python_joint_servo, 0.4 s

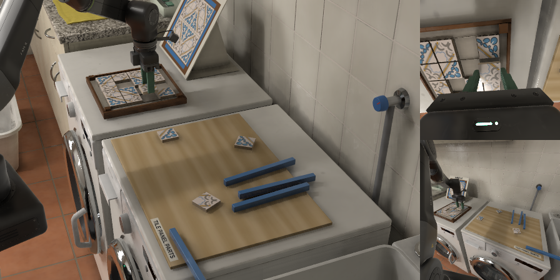R joints -25 56 63 0 61 40, 652 203 62, 0 0 -100, -25 -97 0, 48. Torso joints 490. Base. Camera -176 -1273 928, 49 69 -54, 81 -59 -1
arm.servo_j([-0.433, 0.975, 1.094, 0.001, 1.068, 0.690])
arm.gripper.move(0.048)
torso.move(0.490)
base.move(0.000, 0.000, 0.000)

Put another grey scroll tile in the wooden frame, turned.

arm.servo_j([-0.434, 0.982, 1.094, 0.001, 1.063, 0.691])
arm.gripper.move(0.038)
